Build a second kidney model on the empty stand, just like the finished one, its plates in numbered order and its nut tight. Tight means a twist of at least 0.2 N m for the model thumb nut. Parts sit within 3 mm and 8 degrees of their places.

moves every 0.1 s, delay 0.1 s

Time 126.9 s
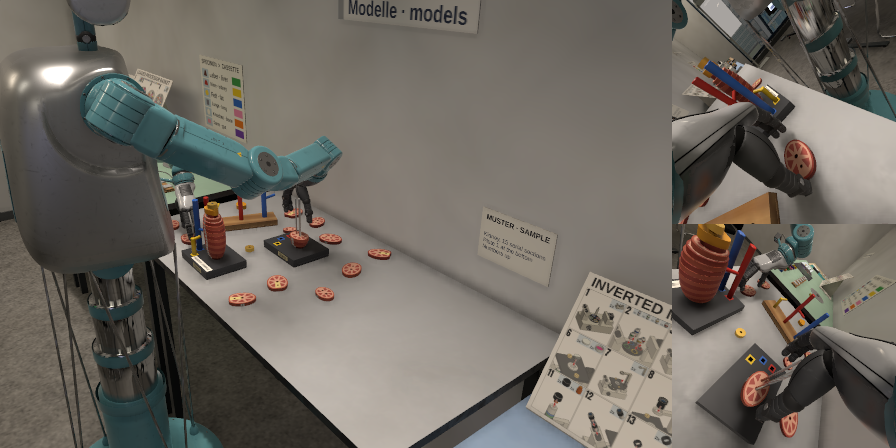C524 R473653617501600501436500577084t514497625i521596626m504596626e456599539 L389679639501600499454501589082t515502625i521405626m504405625e315605660

R499468501
R500462500
R500462499
R500466499
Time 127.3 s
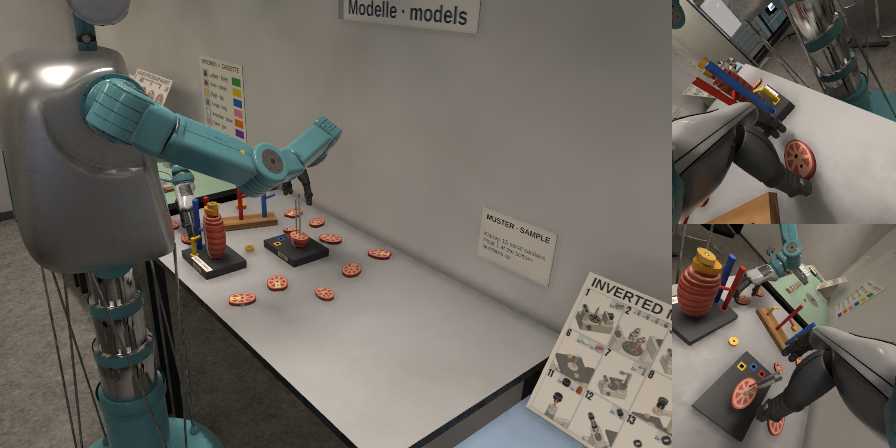C524 R472638618501600502436499577084t515497625i521596626m504596626e459596537 L389679639501600499454501589082t515502625i521405626m504405625e315605660

R500473500
R500481500
R500488500
hold
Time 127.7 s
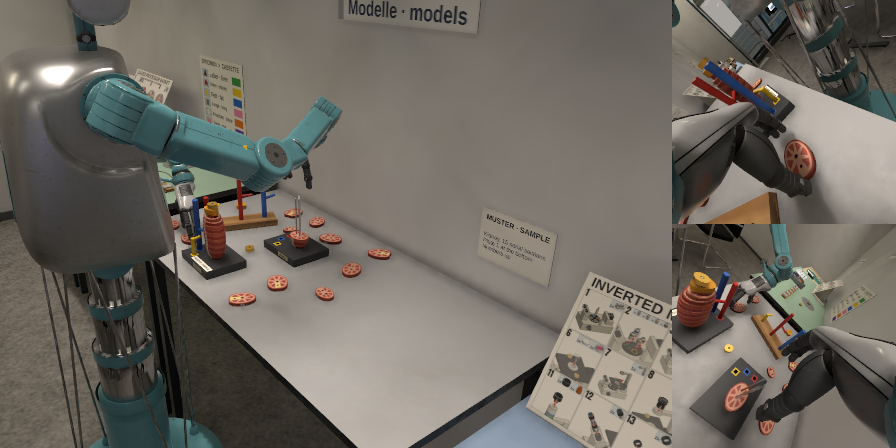C524 R473629617501600501436500577084t514497625i521596626m504596626e461594537 L389679639501600499454501589082t515502625i521405626m504405625e315605660

hold
hold
R499501493500498500500
R498501484500496500500
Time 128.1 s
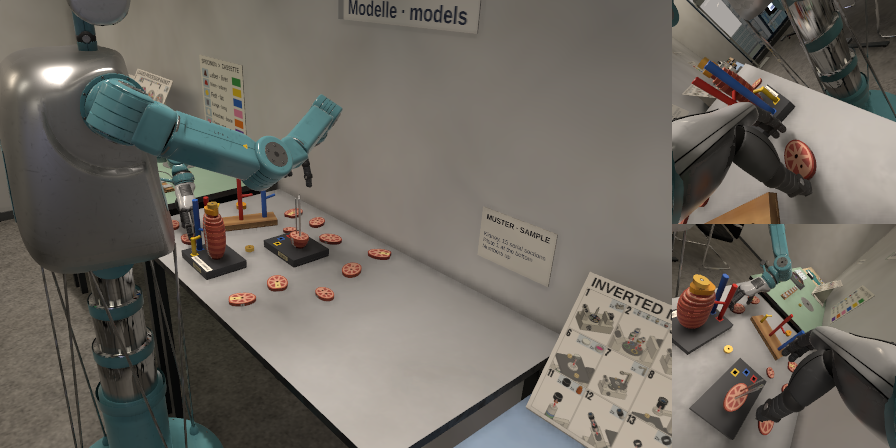C524 R472629616501600501435500576084t515497625i521596626m504596626e461594537 L389679639501600499454501589082t515502625i521405626m504405625e315605660

R498502475500493500500
R499502468500491500500
R497504462500489501500
R495506457500488501500
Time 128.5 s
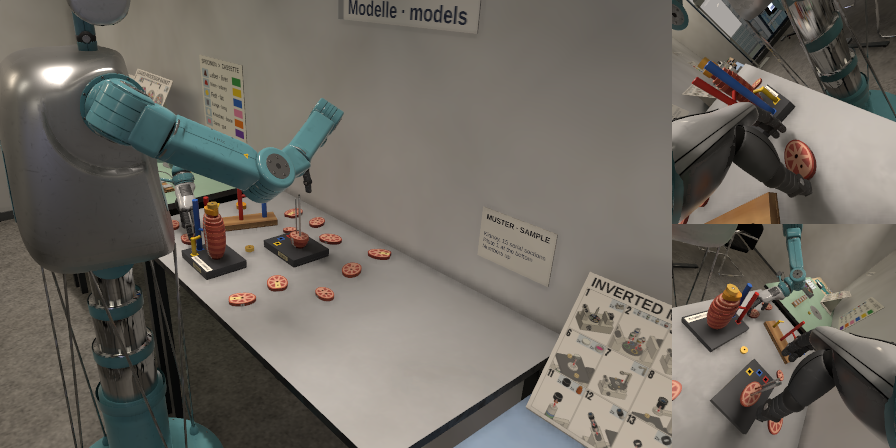C524 R471630604501600502427499568084t514497625i521596626m504596626e463599527 L389679639501600499454501589082t515502625i521405626m504405625e315605660

R492510457499486500500
R490513459499485500500
R487518462499484501500
R484522464499483501500
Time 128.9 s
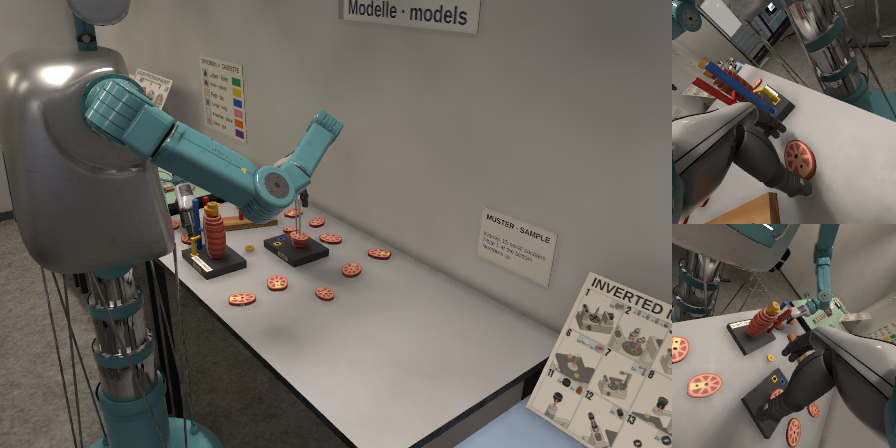C524 R467635586500600502414500551084t515497625i521596626m504596626e463604514 L389679639501600499454501589082t515502625i521405626m504405625e315605660

R481525467500483501500
R479525469500483500500
R478525469499483500500
R479525469499483501500 L500501500
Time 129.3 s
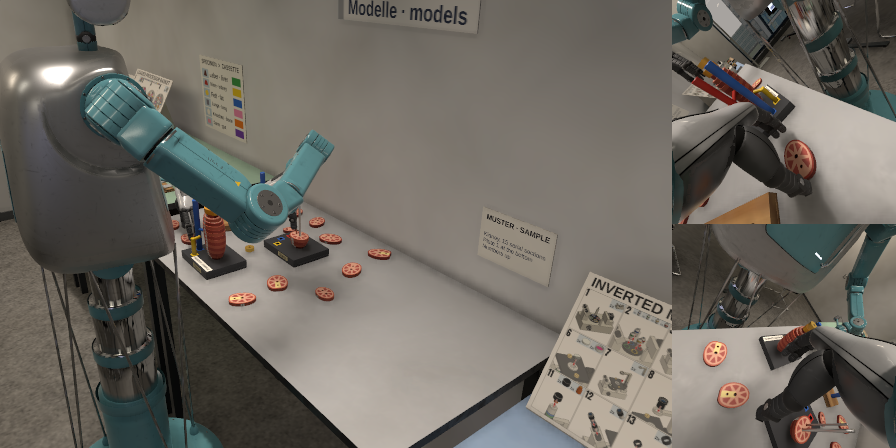C524 R458646572500600502404500528084t515497625i521596626m504596626e460610504 L389679639501600499454501589082t515502625i521405626m504405625e315605660

R479525469499483501500e497502477 L500503500
R479526469499484500500e500498476 L501506500
R479529472500484500500e497502480 L500507500
R479533476500485501500 L500507500
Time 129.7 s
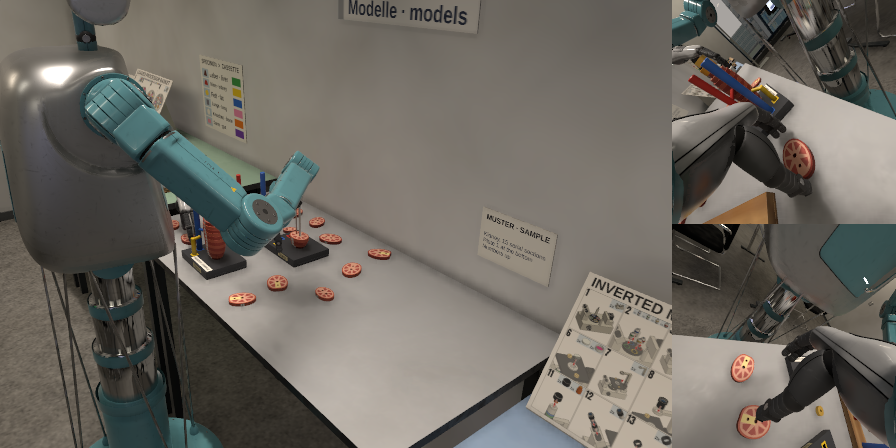C524 R449657559500600501400500503084t515497625i521596626m504596626e458611494 L389681639501600499454501589082t515502625i521405626m504405625e315606659

R482537483500486501500 L499507500
R485539489499488500500 L500507499
R488535494499491500500 L500506499
R491529497500494500500 L501503500
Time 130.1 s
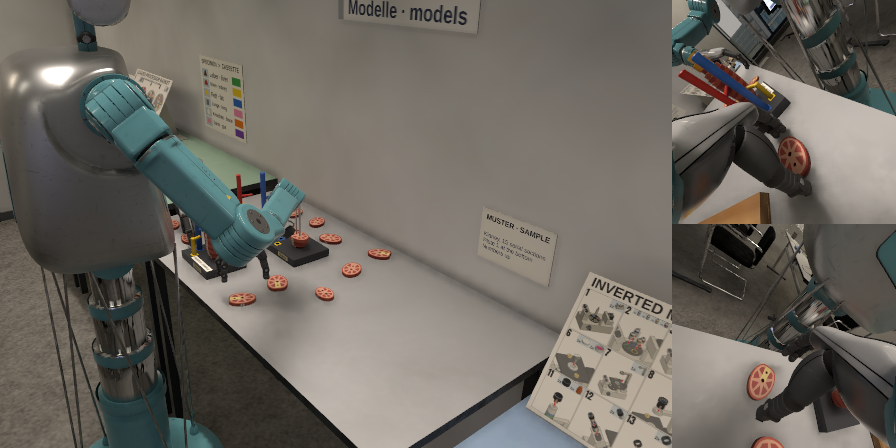C524 R443673554499600500401499486084t515497625i521596626m504596626e454615494 L389684639501600499454501589082t515502625i521405626m504405625e316608658

R494521499500495500500 L500502500
R495514500 L500501500
R497507500500499499500
Lt500498500i500501500m500501500
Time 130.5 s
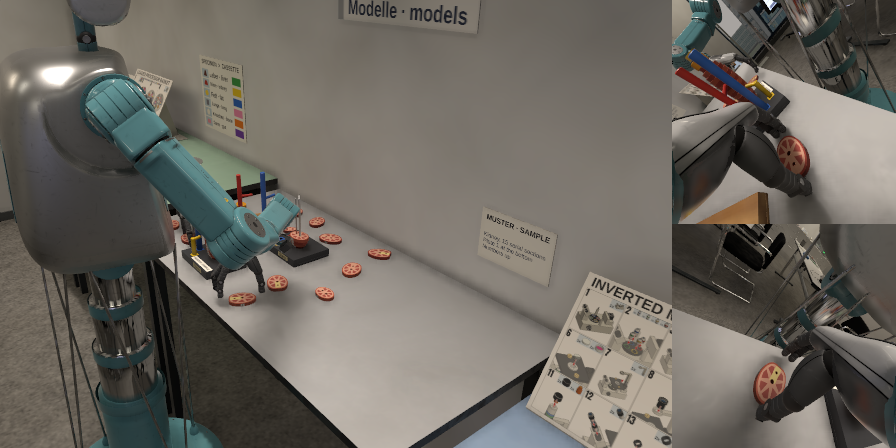C524 R440680553499600500402499481084t515497625i521596626m504596626e452617495 L389684639501600499454501589082t515502625i521405626m504405625e316608658

Lt500494501i500504501m500503500
Lt500491501i500505501m500504500
Li500505501
L500501500t500492500i500504500m500502500
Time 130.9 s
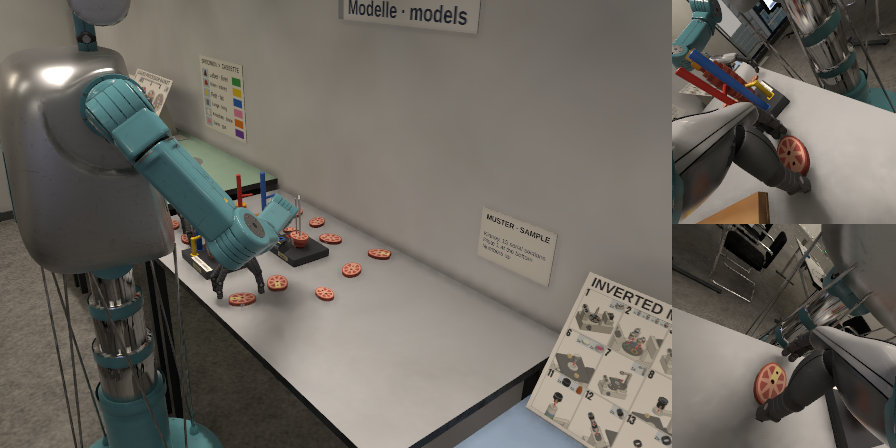C524 R440680553499600500402499481084t515497625i521596626m504596626e452617495 L389684639501600500454501589073t515497625i521409627m504408625e316608658

Lt500493500i500503500m500502500
Lt500493500i500503500m500502500
Lt500493500i500503500m500503500
Lm500503500
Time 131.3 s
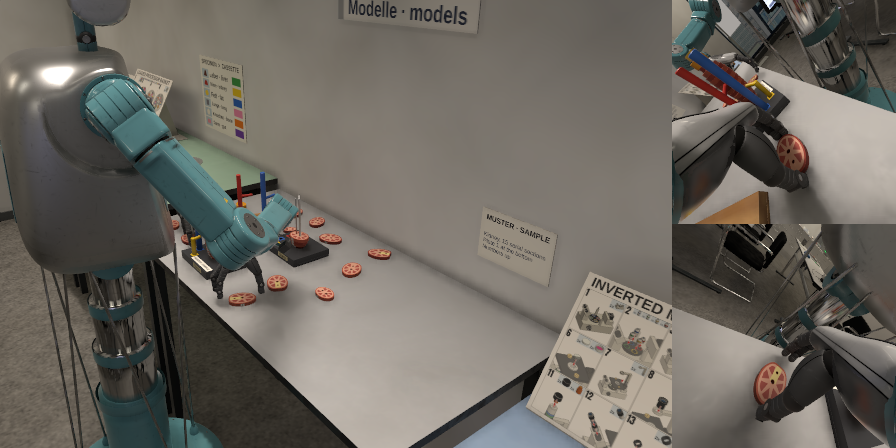C524 R440680553499600500402499481084t515497625i521596626m504596626e452617495 L389684639501600500454501589065t515492625i521413626m504411625e316608658

Lt500494500i500504500m500503500
Lt500493500m500503500
Li500504499
Li500504499
Lt501492499i500504499m500502499
Lt501491499i500505500m500503500
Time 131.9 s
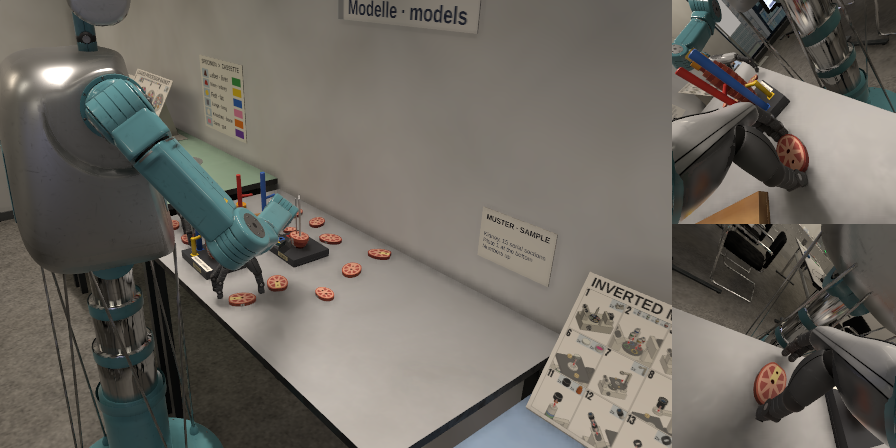C524 R440680553499600500402499481084t515497625i521596626m504596626e452617495 L389684639501600500454500589063t515492625i521414626m504414625e316608658

Li500506500m500503500
Lt501489499i500507500m500504500
Li500508500m500504500
L500500500m500505500
hold
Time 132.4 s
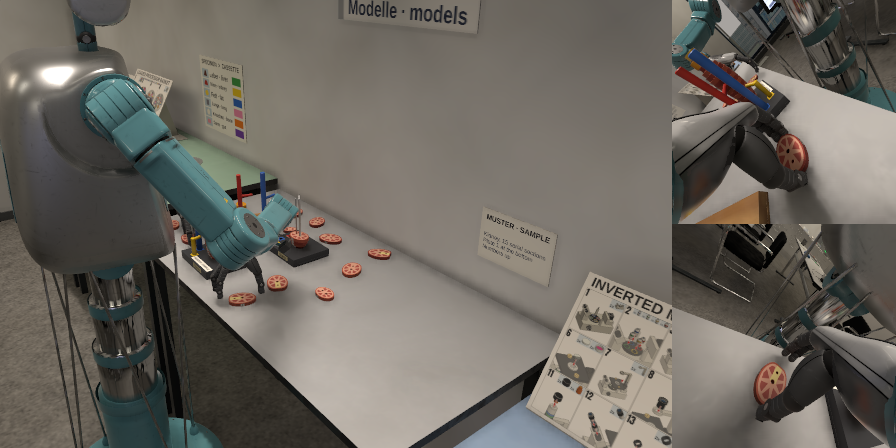C524 R441680553499600500402499481084t515497625i521596626m504596626e452617495 L389684639501600500454501589061t515491624i521415626m504415625e316608658

hold
L500499500
hold
L500497500
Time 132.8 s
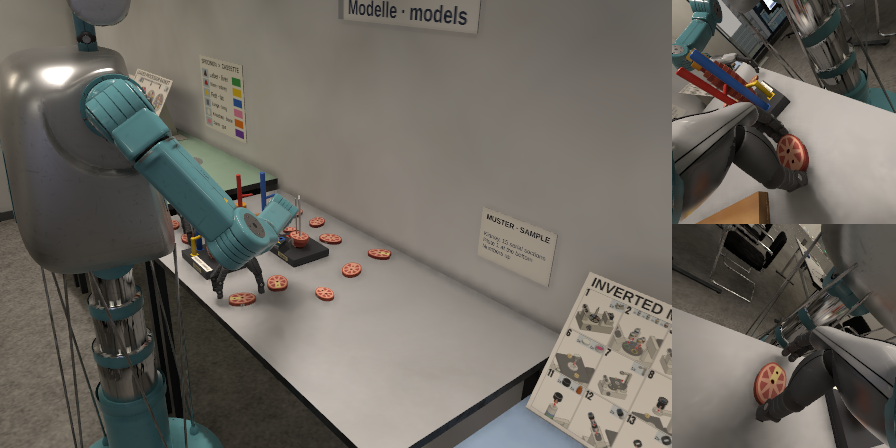C524 R441680553499600500402499481084t515497625i521596626m504596626e452617495 L389684639501600499454501589061t515492624i521415626m504415626e316608658

L500495500
L500491500
L500485500
L500477499
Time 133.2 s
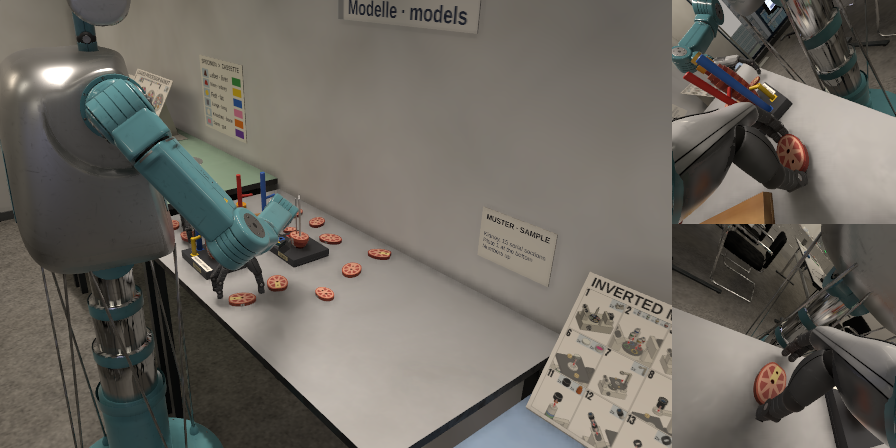C524 R441680553499600500402499481084t515497625i521596626m504596626e452617495 L389680639501600499454501589061t515492624i521415626m504415626e315606659

L500471499
L500471499
L500475500
L500483500
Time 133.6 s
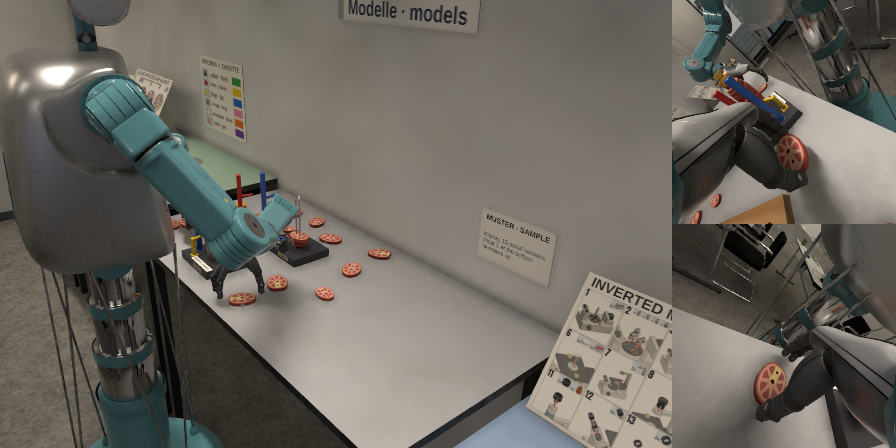C524 R441680553499600500402499481084t515497625i521596626m504596626e452617495 L389668639501600499454501589061t515492624i521415626m504415626e313599663

L500490500
L500496500
hold
hold
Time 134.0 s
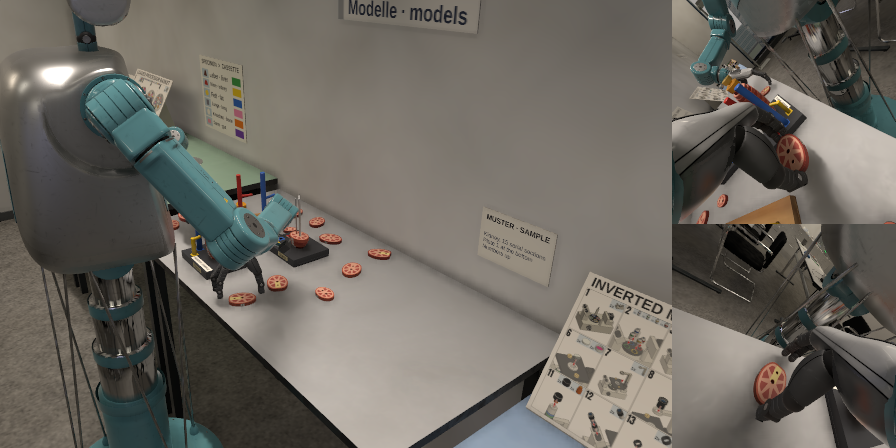C524 R441680553499600500402499481084t515497625i521596626m504596626e452617495 L389665639501600499454501589061t515492624i521415626m504415626e312598664

L502493500
L505485499
L508476498
L509471498500499499500
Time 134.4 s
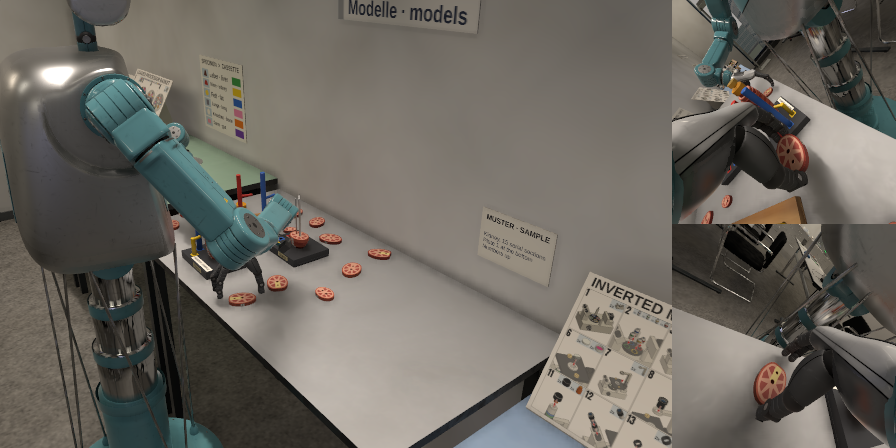C524 R440680553499600500402499481084t515497625i521596626m504596626e452617495 L390661639501600499454501589061t515492624i521415626m504415626e313597665

L511464498
L512460497500498499500
L514458496
L516459494500499500500
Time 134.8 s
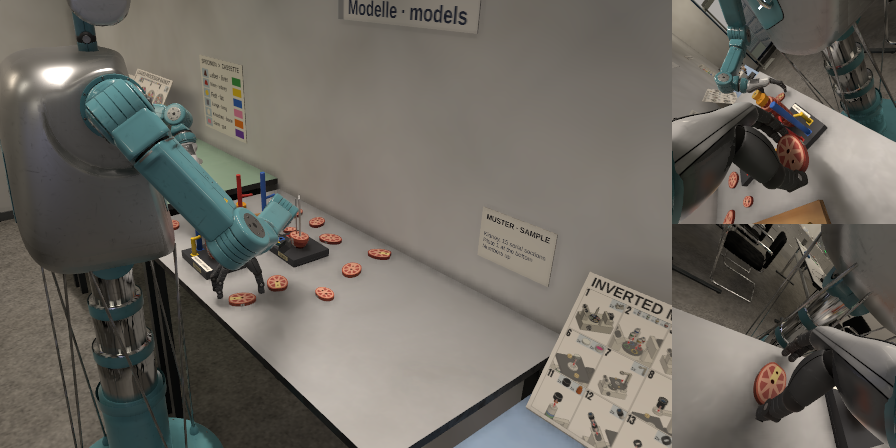C524 R440680553499600500402499481084t515497625i521596626m504596626e452617495 L396643637502600500452501588061t516492624i521415626m504415626e316592669

L523464492500498500500
L531472490
L539484489500498499500
L544493488500498499500
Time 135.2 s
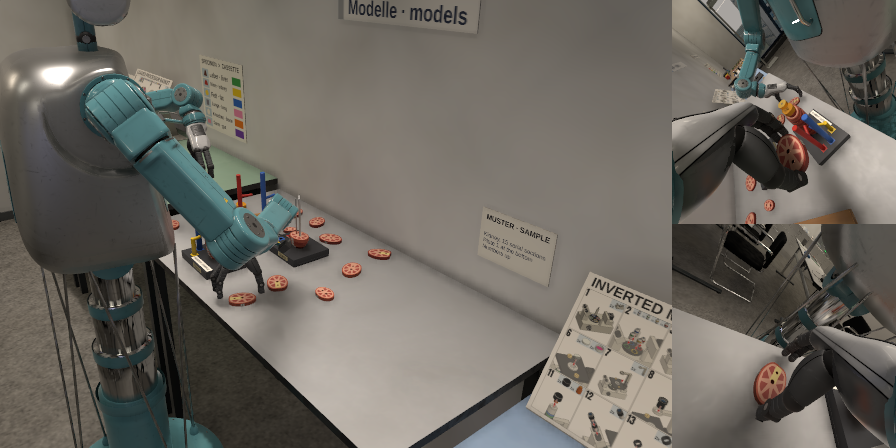C524 R440680553499600500402499481084t515497625i521596626m504596626e452617495 L409631633503600500450501586061t516492624i521415626m504415626e330598670

L545498487
L545499488500498500500
L545499488t499489500i499507500m501504499
L545498488500498499500
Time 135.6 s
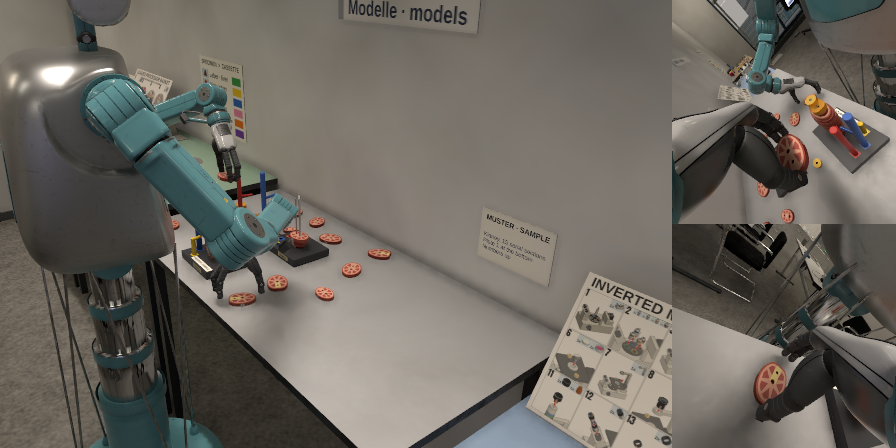C524 R441680553499600500402499481084t515497625i521596626m504596626e452617495 L428631628502600500448501585061t515492624i521415626m504415626e351605666

L545498488
L545499488500498499500
L545499489500498499500
L545499489501498499500t501488500
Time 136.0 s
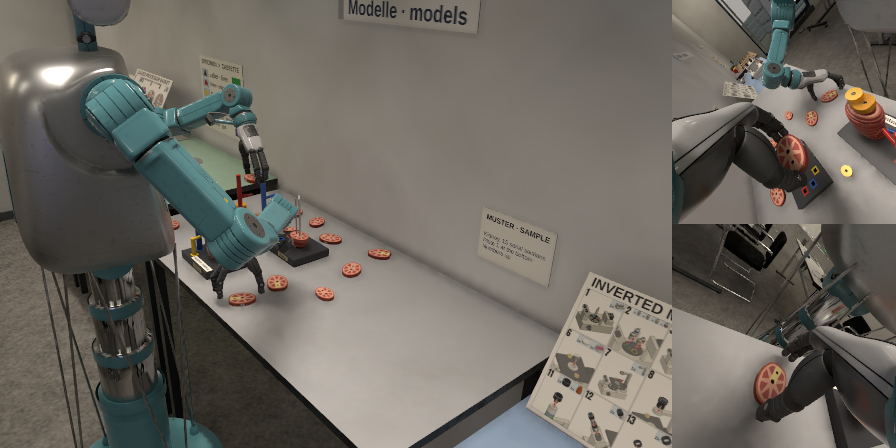C524 R441680553499600500402499481084t515497625i521596626m504596626e452617495 L447630623503600500446501584061t514492625i521415626m504415625e370605660

L545500489501498498500
L544501489500498498500
L541502491500498499500
L537504492
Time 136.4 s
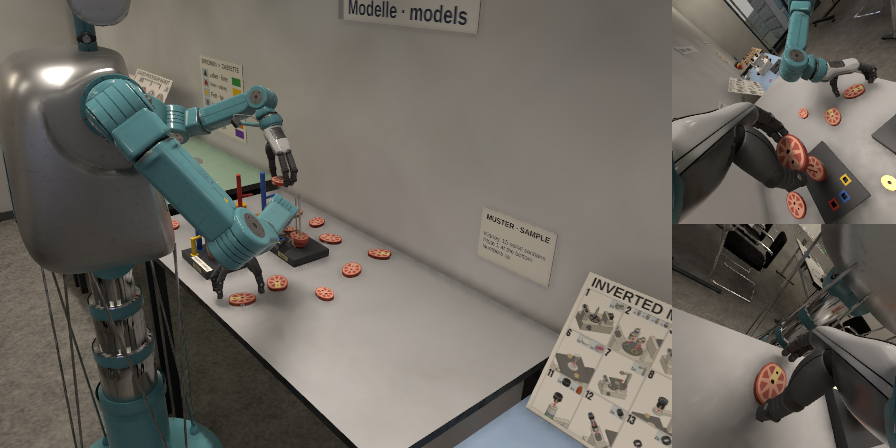C524 R441680553499600500402499481084t515497625i521596626m504596626e452617495 L466630619503600501444501583061t515492625i521415626m504415625e386602652

L526510494500499499500
L514514497
R500500500 L506512500
L502508500
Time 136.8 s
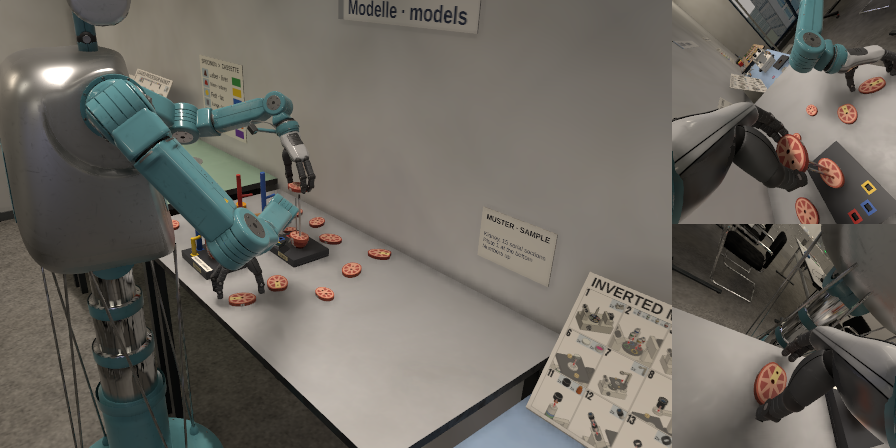C524 R441680553499600500402499481084t515497625i521596626m504596626e452617495 L473635617504600501443502582061t515492625i521415626m504415625e391601647

L500504500t502488499
hold
hold
hold
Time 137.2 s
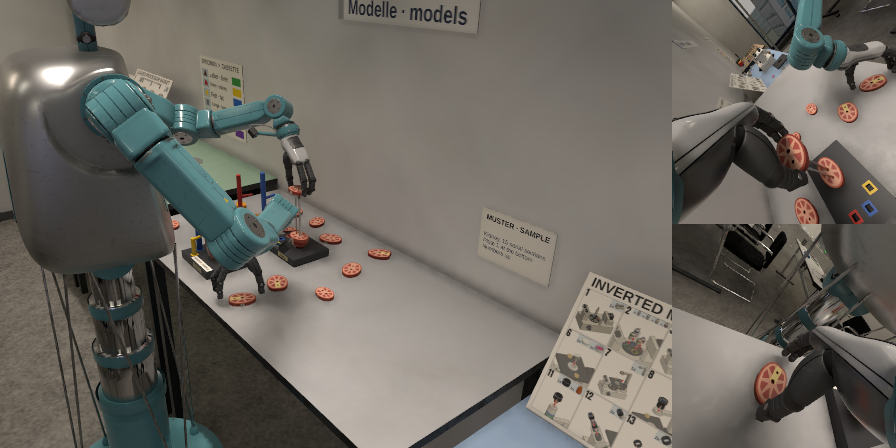C524 R441680553499600500402499481084t515497625i521596626m504596626e452617495 L473636617504600501443502582061t516491625i521415626m504415625e391601647

L499502500500499500500
L499504500499498501500
L499505500
L500504500
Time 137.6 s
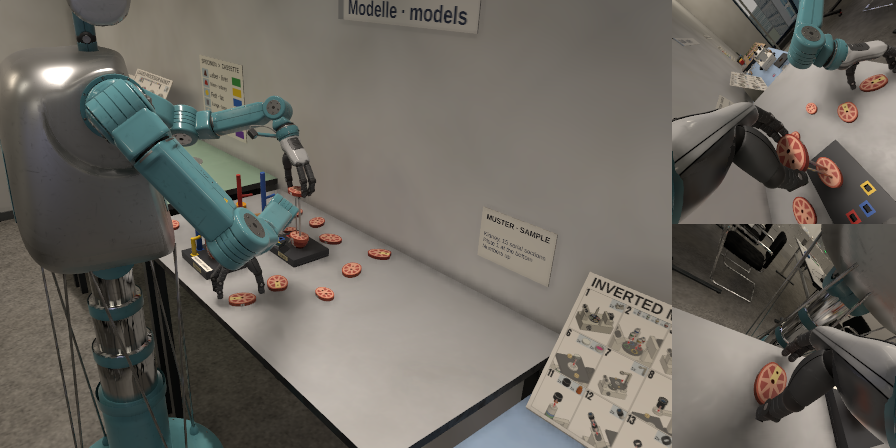C524 R441680553499600500402499481084t515497625i521596626m504596626e452617495 L473637617503600500441502581061t516491625i521415626m504415625e391602647

L500503500
L500503500
L500503500t500489500
L500503500
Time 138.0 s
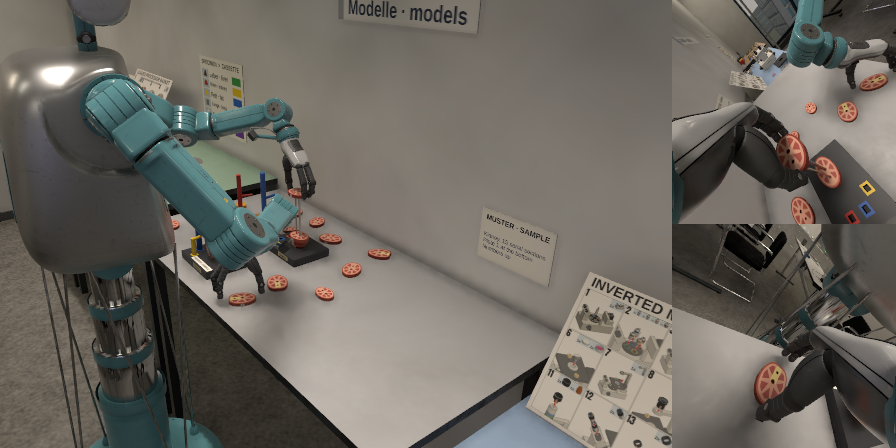C524 R441680553499600500402499481084t515497625i521596626m504596626e452617495 L473638617503600500441502581061t516491625i521415626m504415625e390602646

hold
hold
hold
L500503500
L500505500500501500500
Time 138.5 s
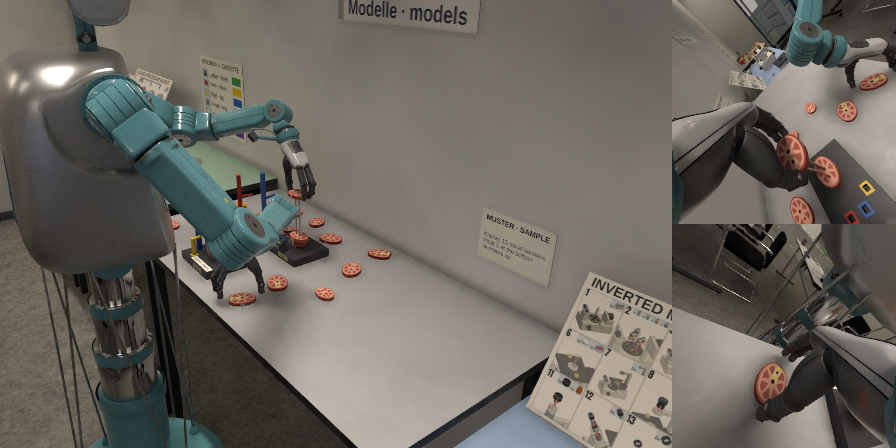C524 R441680553499600500402499481084t515497625i521596626m504596626e452617495 L473639617503600500441502581061t516492625i521415626m504415625e390602646

L500506500
L500504500
L500504500
L500503500
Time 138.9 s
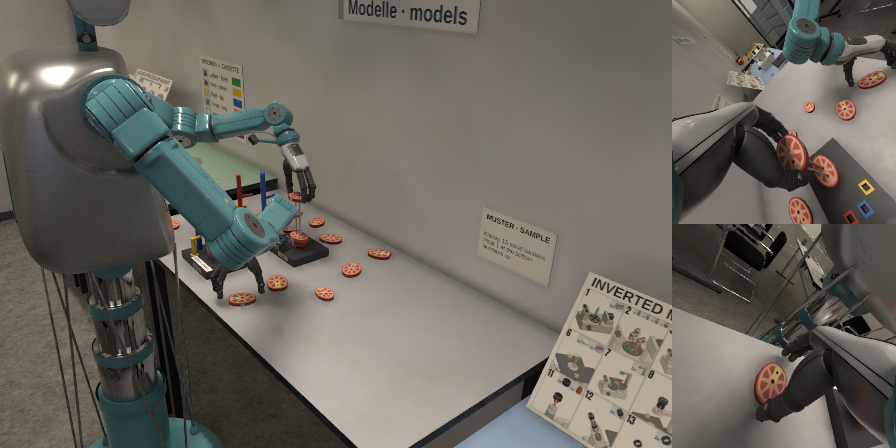C524 R441680553499600500402499481084t515497625i521596626m504596626e452617495 L473641617503600500442502582061t516492625i521415626m504415625e390603646

L500503500
L500503500
L500503500
L500503500
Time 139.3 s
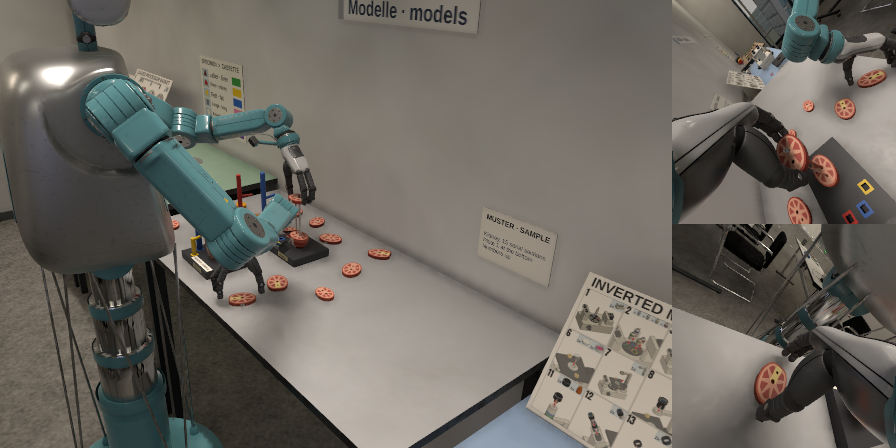C524 R441680553499600500402499481084t515497625i521596626m504596626e452617495 L473643617503600500442502581061t516492625i521415626m504415625e390603646

hold
hold
hold
L501502500
L501506500
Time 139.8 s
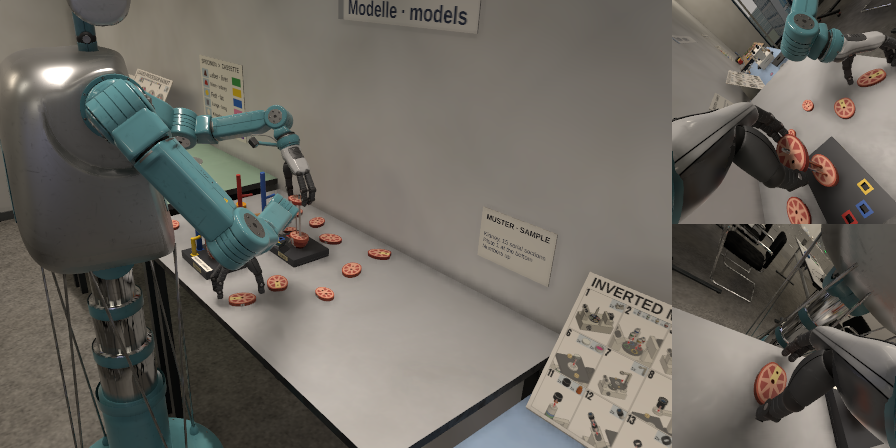C524 R441680553499600500402499481084t515497625i521596626m504596626e452617495 L473643617503600500442502582061t516492625i521415626m504415625e390603645

L500511500
L500515500
L500518500
L500519500
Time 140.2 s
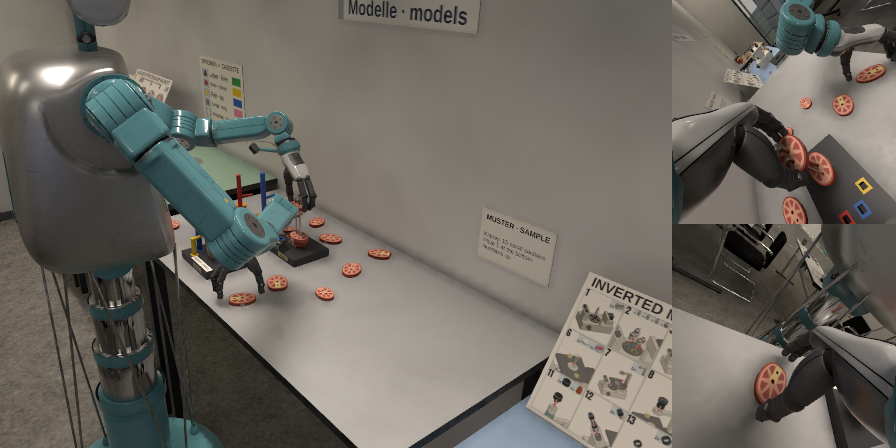C524 R441680553499600500402499481084t515497625i521596626m504596626e452617495 L473649617503600500442502582061t516492625i521415626m504415625e390605644

L500518500
L500516500
L500512500
L500508500
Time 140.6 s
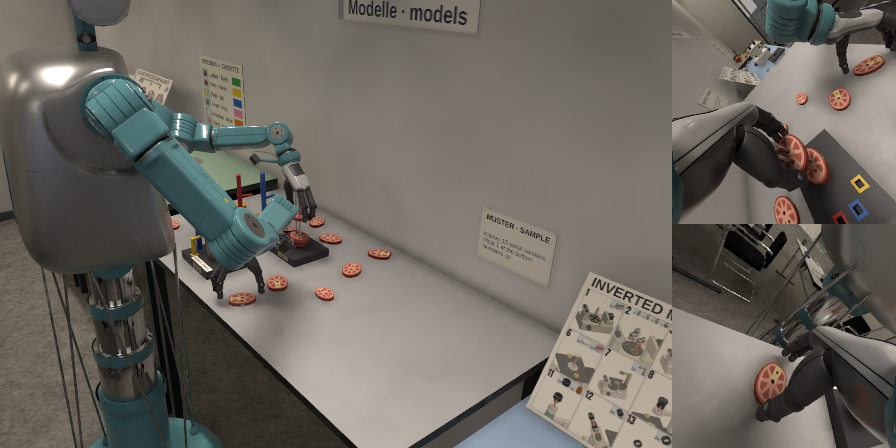C524 R441680553499600500402499481084t515497625i521596626m504596626e452617495 L473656617503600500442502582061t516492625i521415626m504415625e390606642

L500504500
hold
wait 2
Lt500494500i500504500m500502500
Lt500501500i500501500m500501500
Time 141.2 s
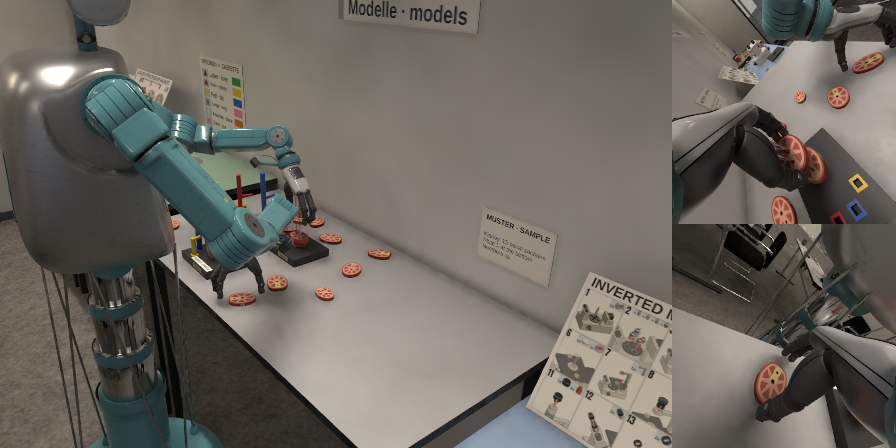C524 R441680553499600500402499481084t515497625i521596626m504596626e452617495 L473657617503600500442502582061t516492625i521415626m504415625e390607642

Li500499500m500499500
Lt500501500i500498500m500498500
Lt500501500i500497500m500497500
Lt500502500i500497500m500497500
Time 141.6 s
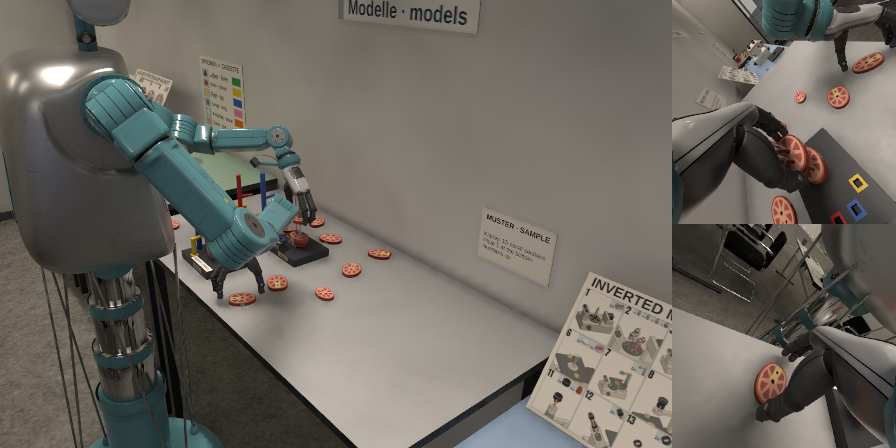C524 R441680553499600500402499481084t515497625i521596626m504596626e452617495 L473657617503600500442502582066t515494625i521413626m504413625e390607642

Lt500508500i500492500m500491500
Lt500509500i500491500m500490500
hold
Lm500497500
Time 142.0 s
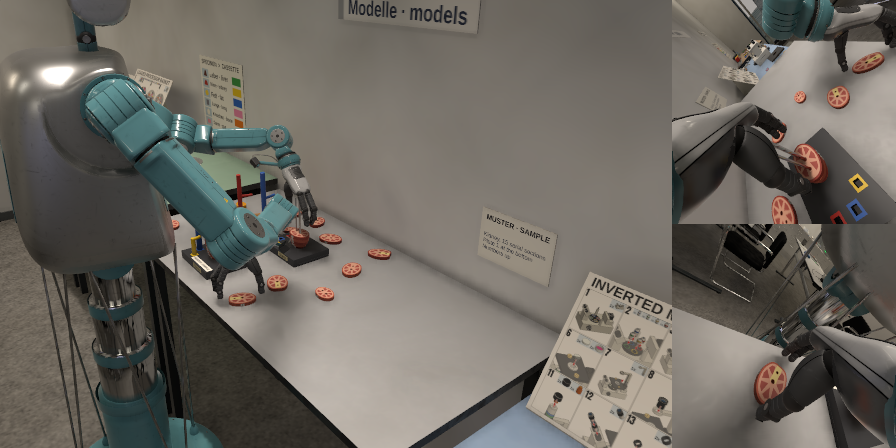C524 R441680553499600500402499481084t515497625i521596626m504596626e452617495 L473657617503600500442502581084t515503625i521403626m504403625e390607642

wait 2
L500496500
L501490500
L501481500
L500473501
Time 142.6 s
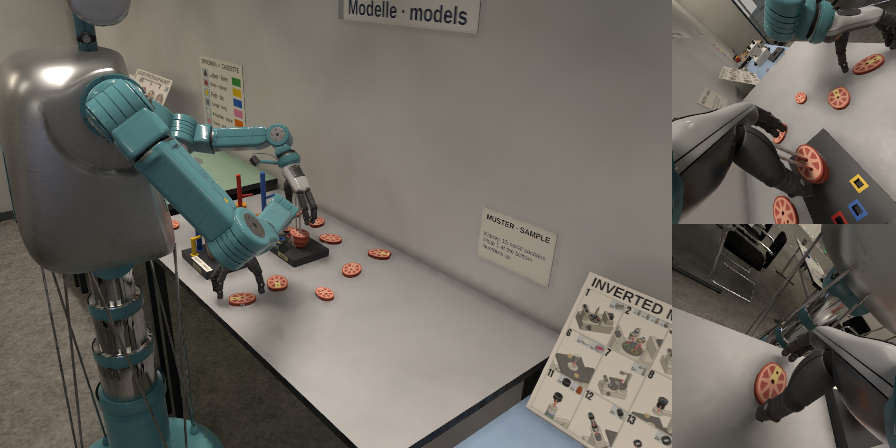C524 R441680553499600500402499481084t515497625i521596626m504596626e452617495 L474654617503600500442502581086t515503625i521403626m504403625e390606643

L499467501
L499462501
L499461500
L499466500
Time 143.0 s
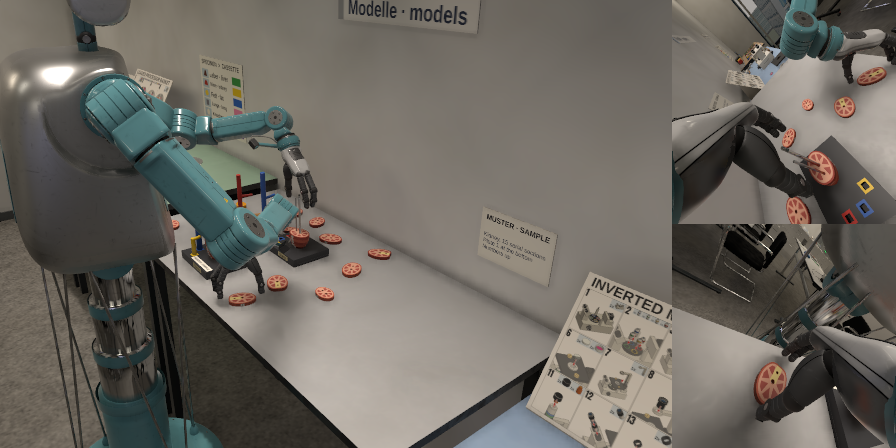C524 R441680553499600500402499481084t515497625i521596626m504596626e452617495 L473639617504600500442502582086t515503625i521403626m504403625e391602646

L500473500
L500481500
L500488499
hold
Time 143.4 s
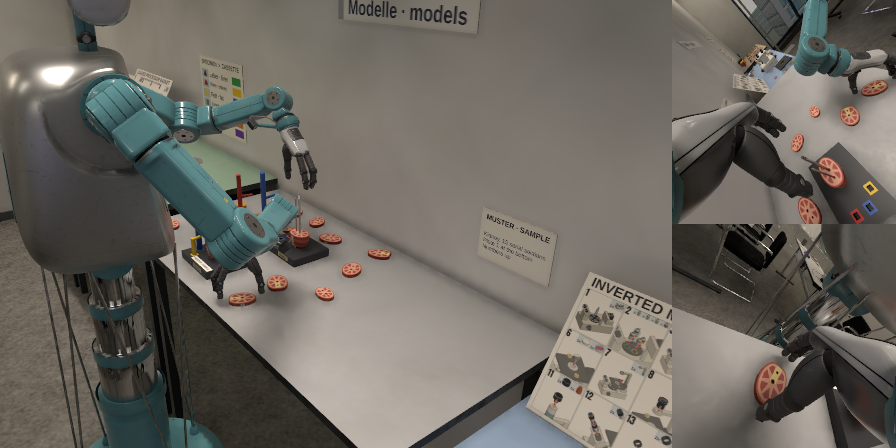C524 R441680553499600500402499481084t515497625i521596626m504596626e452617495 L473629617503600500442502581086t515503625i521403626m504403625e392599648

hold
hold
L494500505500498500500t500499500m500501500
L487500510500496500500t500495501i500503501m500502500
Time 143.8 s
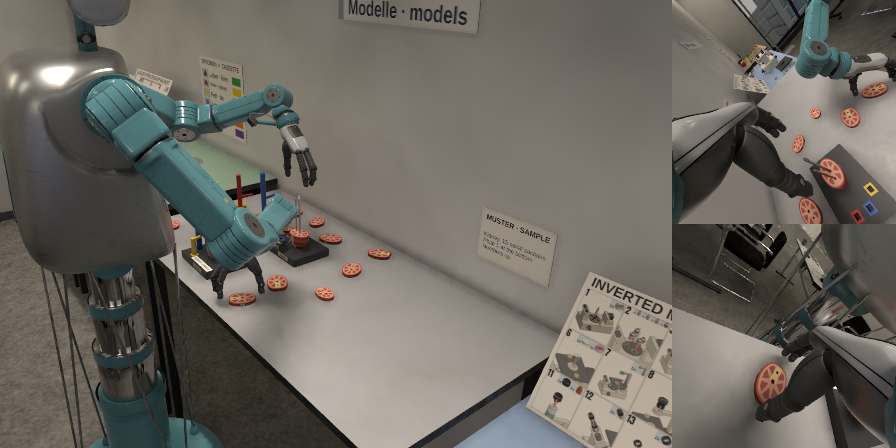C524 R441680553499600500402499481084t515497625i521596626m504596626e452617495 L473628617503600500442502581086t515503625i521403626m504403625e391599649

L479501516500494501500t499500500i500499500m500501500
L473501520499492501500t500497500i500502500m500501500
L468501524499490500500t500503499i500499499
L466502527500489500500t500499500i499500500m500502500
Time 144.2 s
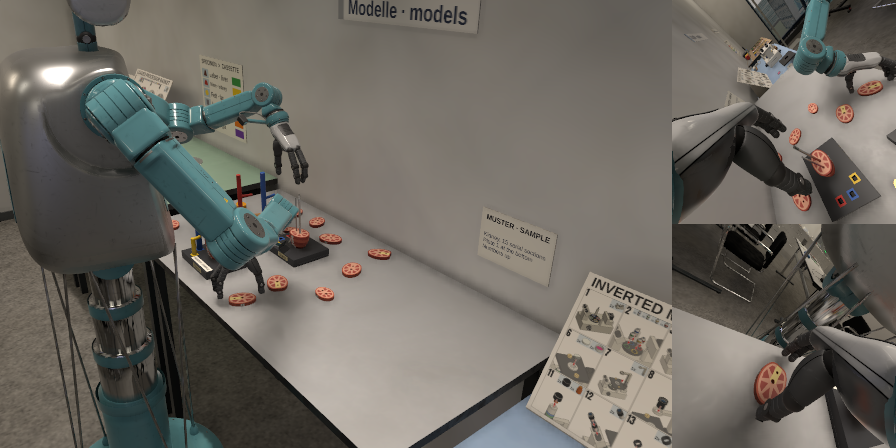C524 R441680553499600500402499481084t515497625i521596626m504596626e452617495 L463629624503600500434502575081t515501625i521404626m504404625e379603656

L465502528500489501500t500500499i500500499m500501500
L464501528500489501500t500498500i500501500
L464501528500489501500t500494501i500504501m500502500
L464501528500489501500t499500500i500501500m499500500
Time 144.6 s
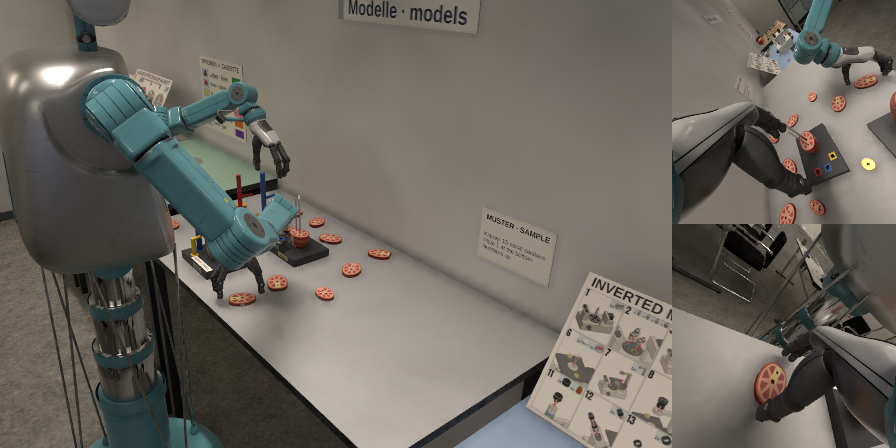C524 R441680553499600500402499481084t515497625i521596626m504596626e452617495 L448629636503600501422502563080t515500625i521405626m504405625e361605663

L463501528499489501500t500497500i500502500m500501500
L463501529499489501500t500502499i500499499m500502500
L463501529500489500500t500501500i500499500m500501500
L463501529500489500500t500496500i500503500m500503500
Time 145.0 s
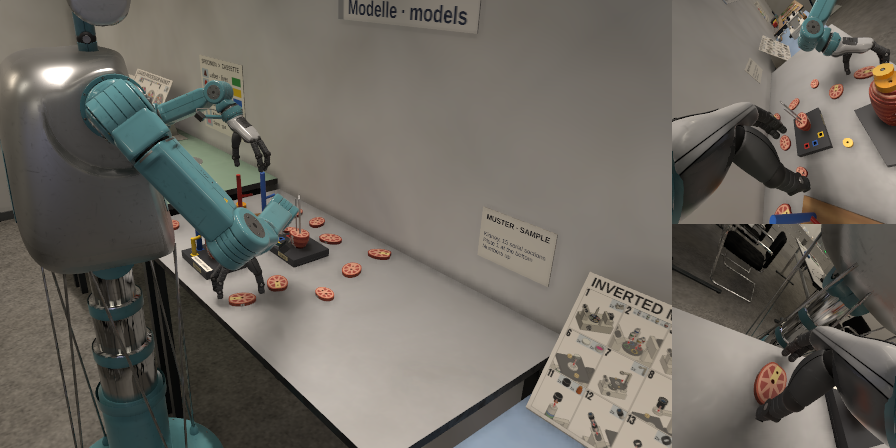C524 R441680553499600500402499481084t515497625i521596626m504596626e452617495 L432629649502600500413502549076t515498625i521406626m504407625e341603668

L464501530500488501500t500499500i500501500m501500500
L464501530500488501500t500496500i500502500m500501500
L465502529500489501500t500501500i500501500m500501500
L465503527500489501500t500498500
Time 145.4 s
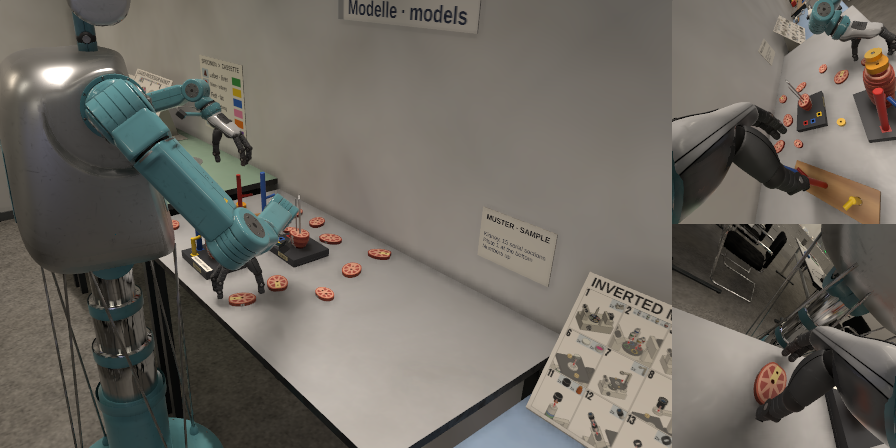C524 R441680553499600500402499481084t515497625i521596626m504596626e452617495 L417630661502600501406502533073t515496625i521408626m504408625e322594670

L464503528500489501500t500494500i500504500m500503500e460471497
L464502529500489500500t500501500i500499500m500500499e462475493
R499504501 L464501528500489500500t500498500i500502500m500502500e466489486
R499507502 L463501527500489501500t500502500e471506479
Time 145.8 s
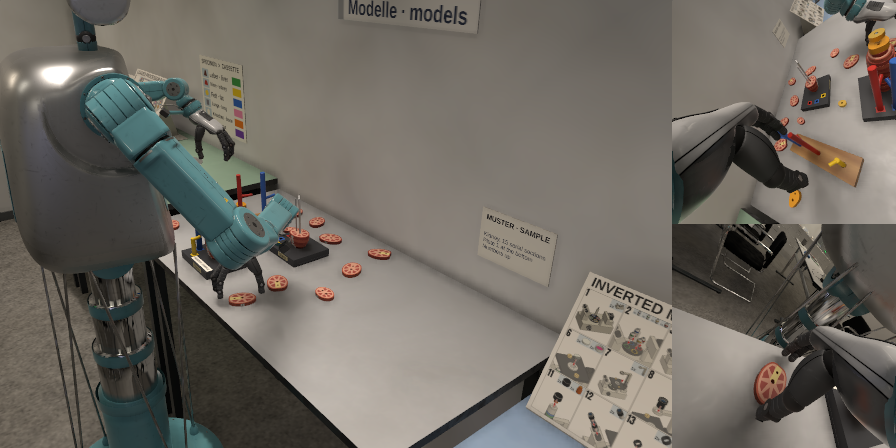C524 R441680553499600500402499481084t515497625i521596626m504596626e452617495 L402631673502600501402502518069t515494625i521410626m504410625e305584667

R500508502 L461502529500488501500t500497500
R500508500 L460502529500488501500t500500499m500502500
R500506500 L465501525500490502500t500499500i500501500m500501500
R500504500 L472500520500492502500t500495500i500504500m500503500
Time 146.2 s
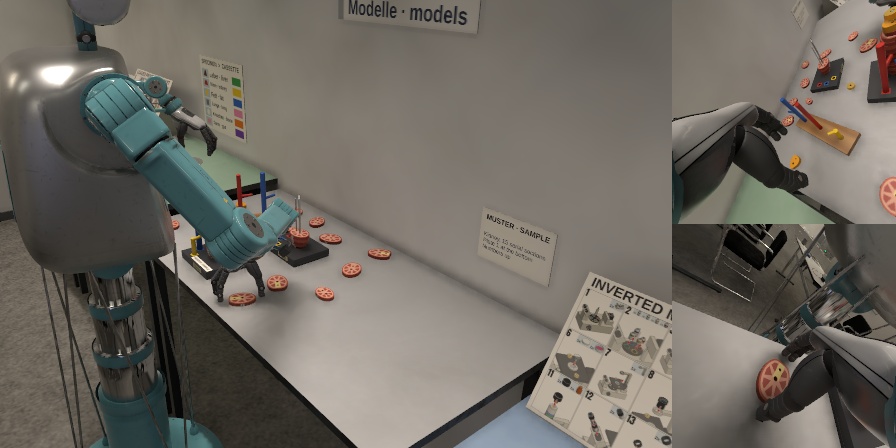C524 R440683554499600500402499481084t515497625i521596626m504596626e451617497 L386631685502600501400502501066t515493624i521412626m504412625e296591657

L480501515500494501500t500501500i500501500m500501500
L486501510500496501500
L493501505500498501500m500499500
hold
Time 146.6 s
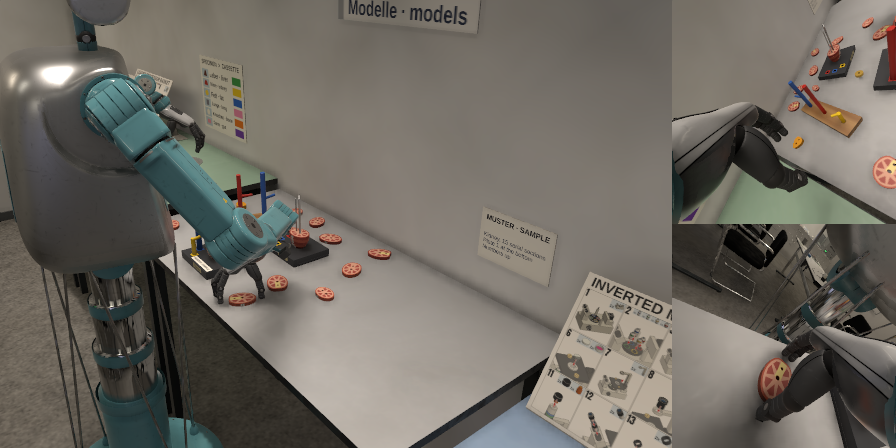C524 R440684554499600500402499481084t515497625i521596626m504596625e451618497 L378631691501600501400501493065t515493624i521413626m504413625e294592654

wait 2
Rt501502500i500498500m500498500
R500501500t501504500i500496500m500495500
hold
R500501500t500504500i500496500m500495500
Rt500504500i500496500m500495500
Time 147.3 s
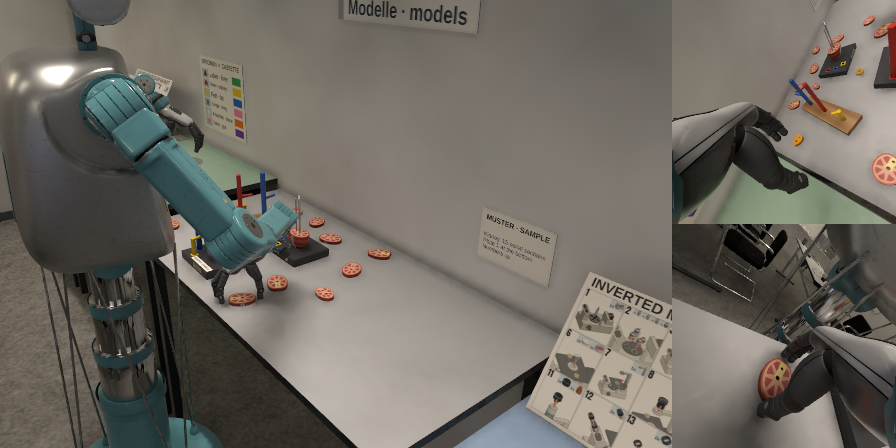C524 R440684554499600500402499481076t515501625i521592626m504593625e451618497 L378631691500600501400500493066t515494624i521413626m504413625e294592654

Rt500504500i500496500m500495500
Rt500504500i500496500m500495500
Rt500504500i500496500m500495500
Rt500504500i500496500m500495500
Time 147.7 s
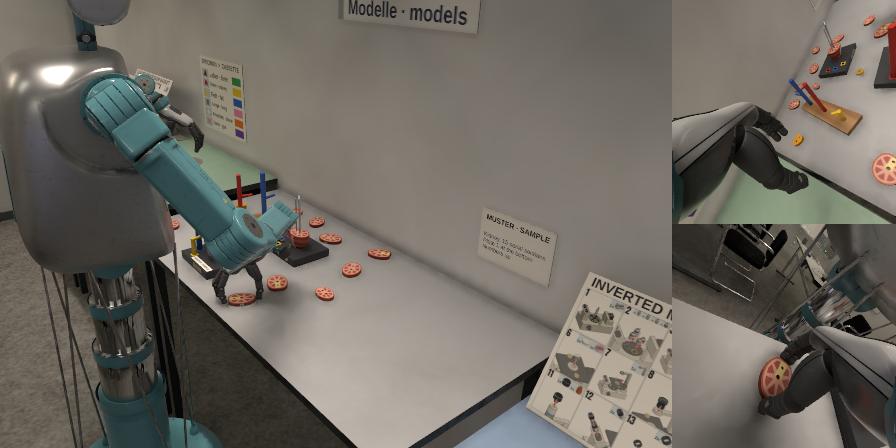C524 R440684554499600500402499481067t515504625i521586626m504587625e451618497 L378631691500600501400500493066t515494624i521413626m504413625e294592654

Rt500504500i500496500m500495500
Rt500499500i500501500m500495500
Rt500499500m500495500
Rt500503500i500499500m499500500
Rt500508500i500495500m500499500
Rt500513500i500493500m500498500
